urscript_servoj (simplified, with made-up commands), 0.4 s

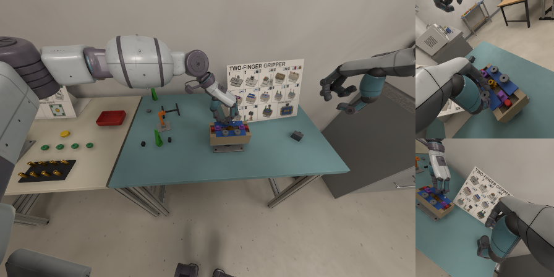R joints 124 77 -84 125 84 -66 25, 614 -297 300, 0 -1 -100, 90 43 0, 13, tips 24 34 133, 26 82 135, 9 54 93. L joints 116 43 -99 103 112 -50 -39, 673 34 131, 0 -1 -100, -1 100 -1, 16, tips 22 -40 152, 34 -75 154, 8 -77 154. Torso joints 458. Base. Head 11 51. Camera 202 15 561, 62 12 -77, 18 -98 0
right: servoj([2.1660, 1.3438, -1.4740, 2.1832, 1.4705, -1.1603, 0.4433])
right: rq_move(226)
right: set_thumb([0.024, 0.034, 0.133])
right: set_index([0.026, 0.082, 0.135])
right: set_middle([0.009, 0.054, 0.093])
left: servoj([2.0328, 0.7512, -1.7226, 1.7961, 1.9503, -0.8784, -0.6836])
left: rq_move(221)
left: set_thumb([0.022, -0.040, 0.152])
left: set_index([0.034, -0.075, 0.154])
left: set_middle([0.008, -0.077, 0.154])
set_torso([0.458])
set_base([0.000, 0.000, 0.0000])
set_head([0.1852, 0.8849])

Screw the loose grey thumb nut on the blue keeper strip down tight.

right: servoj([2.1664, 1.3453, -1.4735, 2.1824, 1.4727, -1.1597, 0.4411])
right: rq_move(225)
right: set_index([0.025, 0.082, 0.135])
left: servoj([1.9517, 0.5621, -1.6055, 1.5108, 2.1834, -1.4247, -1.4805])
left: rq_move(253)
left: set_thumb([0.021, -0.059, 0.146])
left: set_index([0.032, -0.067, 0.151])
left: set_middle([0.008, -0.066, 0.149])
